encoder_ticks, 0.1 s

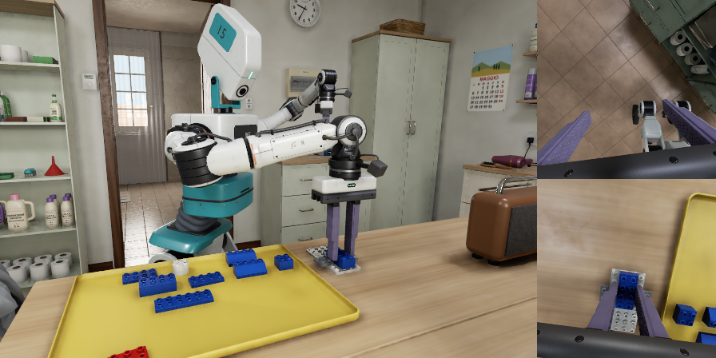R joints 84 55 -73 84 85 -102 77, 511 -368 34, 0 0 -100, -76 -64 0, 30. L joints 132 61 -97 106 -61 112 -121, 368 301 218, 0 -1 -100, 15 -99 1, 128. Torso joints 279. Base. Camera 570 -1047 315, -31 93 -18, 95 31 1
3007,2678,1222,2999,3020,884,2926,30,3546,2737,947,3256,1356,3320,671,128,279,0,0,2048

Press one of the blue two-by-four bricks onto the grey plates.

2997,2678,1220,2998,3016,895,2923,21,3545,2734,946,3253,1356,3320,670,128,278,0,0,2048
